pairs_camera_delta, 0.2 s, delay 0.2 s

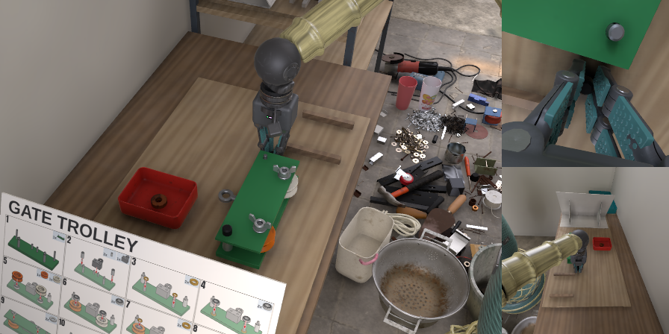R 48 -34 1210, 0 70 72, -94 -25 24, 13. Camera 875, 1 -70 -72

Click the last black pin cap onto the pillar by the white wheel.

position x=-1 y=-22 z=-25 rotation rx=+0.0 ry=-0.1 rz=+0.0 grip=-13
